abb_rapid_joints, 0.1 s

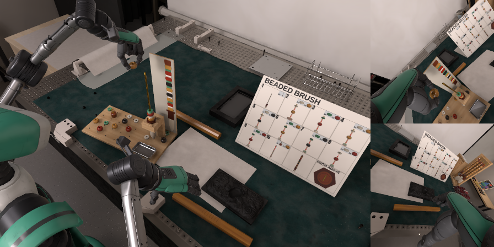R joints 96 92 -43 141 -95 102 -114, 382 -311 1034, 0 0 -100, 92 -38 0, 96, tips 15 -12 123, 21 106 124, 4 106 125, -13 107 122, -28 104 102. L joints 128 19 -65 73 75 -103 43, 572 42 1197, -1 0 -100, -99 13 1, 11, tips 15 -30 124, 16 -66 125, 6 -45 63, -10 -43 56, -22 -41 51. Torso joints 156. Base. Camera 116 -598 1706, 52 47 -72, 66 -75 -1
T_ROB_R: MoveAbsJ [96.4,91.9,-43.2,140.6,-94.8,102.0,-113.6], vmax, fine, tool0;
T_ROB_R: g_MoveTo 96.0;
T_ROB_R: Set_thumb [14.9,-12.0,123.1];
T_ROB_R: Set_index [21.1,105.6,124.2];
T_ROB_R: Set_middle [3.9,106.2,125.3];
T_ROB_R: Set_ring [-12.5,106.7,121.6];
T_ROB_R: Set_little [-28.2,104.4,102.2];
T_ROB_L: MoveAbsJ [127.7,18.9,-64.5,73.0,74.6,-102.9,43.3], vmax, fine, tool0;
T_ROB_L: g_MoveTo 10.6;
T_ROB_L: Set_thumb [15.1,-29.9,124.1];
T_ROB_L: Set_index [15.5,-66.3,125.1];
T_ROB_L: Set_middle [6.5,-44.7,62.9];
T_ROB_L: Set_ring [-9.9,-43.1,55.8];
T_ROB_L: Set_little [-21.6,-41.3,51.1];
Set_torso [155.6];
Set_base [0.0,0.0,0.0];

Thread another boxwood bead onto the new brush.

T_ROB_R: MoveAbsJ [96.3,91.8,-43.3,140.6,-95.0,101.9,-113.5], vmax, fine, tool0;
T_ROB_L: MoveAbsJ [127.6,14.7,-65.7,68.8,72.7,-101.0,43.7], vmax, fine, tool0;
T_ROB_L: g_MoveTo 0.0;
T_ROB_L: Set_thumb [15.4,-40.0,121.0];
T_ROB_L: Set_index [17.0,-54.9,122.1];
T_ROB_L: Set_middle [6.5,-44.7,62.8];
T_ROB_L: Set_ring [-10.1,-43.4,55.6];
T_ROB_L: Set_little [-21.0,-40.7,51.3];
Set_base [0.0,0.1,0.0];
